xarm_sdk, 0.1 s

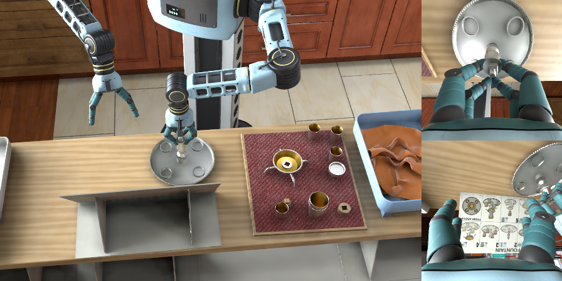R 519 -80 207, 38 27 -88, -58 82 0, 112, tips 19 -66 131, 19 66 131, -19 66 131, -19 -66 131. L 448 106 104, -1 1 -100, 40 -92 -1, 12, tips 19 15 130, 19 -13 130, -19 -5 130, -19 5 130. Base. Camera 1494 602 1525, -58 -22 -78, -36 93 0
right.set_servo_cartesian([519.2, -80.0, 206.6, 179.9, 28.1, -144.9])
right.set_gripper_position(850)
right.move_thumb(18.6, -65.9, 131.1)
right.move_index(18.6, 65.8, 131.2)
right.move_middle(-18.6, 65.8, 131.2)
right.move_ring(-18.6, -65.8, 131.2)
left.set_servo_cartesian([448.3, 105.5, 103.9, -179.2, 0.4, 23.7])
left.set_gripper_position(90)
left.move_thumb(18.7, 15.0, 130.1)
left.move_index(18.6, -13.1, 130.1)
left.move_middle(-18.6, -4.8, 130.0)
left.move_ring(-18.6, 4.9, 130.0)
base.move(0.0, 0.0, 0.0)

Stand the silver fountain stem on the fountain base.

right.set_servo_cartesian([519.2, -79.9, 206.3, 180.0, 28.0, -144.9])
right.move_thumb(18.6, -65.8, 131.2)
right.move_index(18.6, 65.7, 131.2)
right.move_middle(-18.6, 65.7, 131.2)
right.move_ring(-18.6, -65.7, 131.2)
left.set_servo_cartesian([448.5, 106.0, 101.3, -179.2, 0.3, 23.7])
left.set_gripper_position(0)
left.move_thumb(18.7, -3.0, 122.6)
left.move_index(18.6, 15.9, 113.5)
left.move_middle(-18.6, 21.9, 111.0)
left.move_ring(-18.6, -22.0, 111.0)
base.move(-0.1, 0.1, 0.0)
